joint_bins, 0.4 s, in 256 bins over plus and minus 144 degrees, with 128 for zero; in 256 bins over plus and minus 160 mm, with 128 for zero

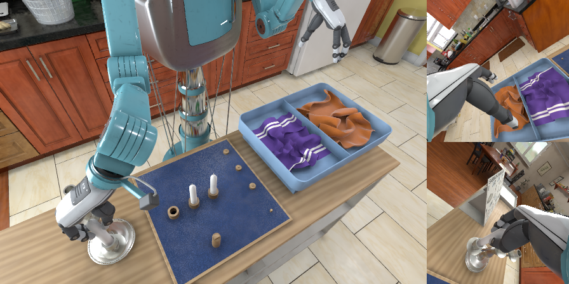R joints 36 21 22 71 -35 -100 69, 427 -594 258, -2 -2 -100, -31 -95 3, 11, tips 15 34 123, 24 60 125, 7 60 125. L joints 30 1 -21 123 -3 -114 20, 448 126 372, 0 0 -100, -100 0 0, 96, tips 15 12 123, 21 -106 124, 4 -106 125. Torso joints 478. Base. Camera 702 -559 713, -46 46 -75, 69 72 2

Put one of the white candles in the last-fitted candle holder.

128 128 128 127 128 129 129 0 128 128 128 128 128 128 128 128 128 128 128 128 128 128 128 128 255 128 128 128 128 128 128 128 128 128 128 128 128 128
